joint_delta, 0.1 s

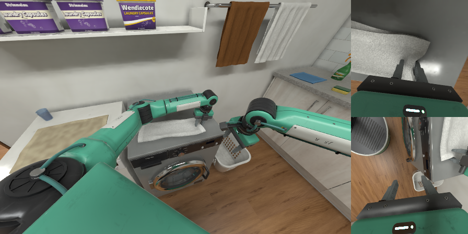R joints 94 29 -93 113 -94 80 -50, 515 -31 993, 12 14 -98, 70 69 18, 65. L joints 70 23 -73 72 68 -101 -98, 682 157 866, -9 12 -99, 59 -80 -15, 31. Torso joints 630. Head 28 42. Camera 129 39 1427, 65 35 -67, 47 -88 0

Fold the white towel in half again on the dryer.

R500500500500501500500500 L500498497496499497499501
